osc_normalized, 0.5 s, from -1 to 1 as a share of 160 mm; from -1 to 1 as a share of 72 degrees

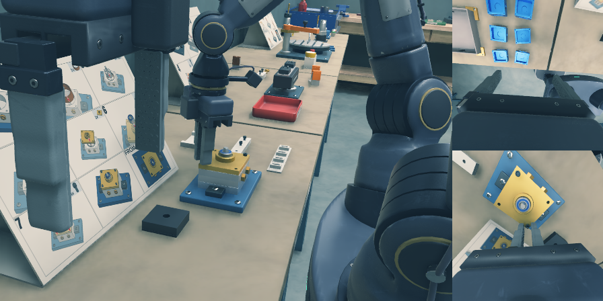R 404 -131 79, 2 1 -100, -70 72 0, 14. L 303 385 283, 0 0 -100, 0 -100 0, 110. Base. Camera 167 624 402, 23 -90 -36, -96 -27 7

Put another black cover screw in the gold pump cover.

[-0.006, -0.015, -0.010, 0.005, 0.003, 0.728, 0.74, 0.000, 0.000, 0.000, 0.000, 0.000, 0.000, -1.00, 0.000, 0.000, 0.000]
